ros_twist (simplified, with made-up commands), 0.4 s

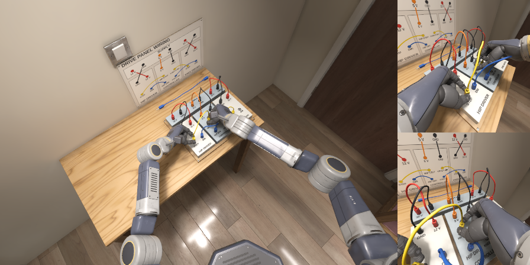R 749 -39 85, 25 50 -83, 91 -42 1, 1, tips 15 35 124, 16 57 126, 7 45 64, -10 43 56, -22 42 52. L 685 60 82, -16 -62 -77, -97 26 -1, 1, tips 15 -36 125, 16 -59 126, 6 -45 63, -10 -43 56, -22 -41 51. Base. Camera 272 141 957, 44 -12 -89, -32 -95 -3

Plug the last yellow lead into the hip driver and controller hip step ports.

right_twist: {linear: {x: 0.000, y: 0.000, z: -0.020}, angular: {x: 0.00, y: 0.00, z: 0.00}}
right_gripper: {position: 0.000}
right_thumb: {thumb_x: 0.000, thumb_y: 0.000, thumb_z: 0.000}
right_index: {index_x: 0.000, index_y: 0.000, index_z: 0.000}
right_middle: {middle_x: 0.000, middle_y: 0.000, middle_z: 0.000}
right_ring: {ring_x: 0.000, ring_y: 0.000, ring_z: 0.000}
right_little: {little_x: 0.000, little_y: 0.000, little_z: 0.000}
left_twist: {linear: {x: -0.001, y: 0.002, z: -0.019}, angular: {x: 0.00, y: 0.00, z: 0.00}}
left_gripper: {position: 0.000}
left_thumb: {thumb_x: 0.000, thumb_y: 0.000, thumb_z: 0.000}
left_index: {index_x: 0.000, index_y: 0.000, index_z: 0.000}
left_middle: {middle_x: 0.000, middle_y: 0.000, middle_z: 0.000}
left_ring: {ring_x: 0.000, ring_y: 0.000, ring_z: 0.000}
left_little: {little_x: 0.000, little_y: 0.000, little_z: 0.000}
cmd_vel: {linear: {x: 0.000, y: 0.000}, angular: {z: 0.000}}
